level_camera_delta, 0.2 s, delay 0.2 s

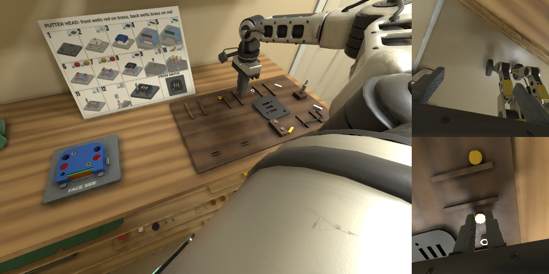R 138 391 555, 0 100 -1, -38 1 93, 16. L -434 206 -117, 0 100 0, 77 0 64, 110. Base. Head -44 51. Camera 430, 0 78 63, 100 0 0

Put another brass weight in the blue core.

R462468478500500500484 L500500500 B500500500 E501500
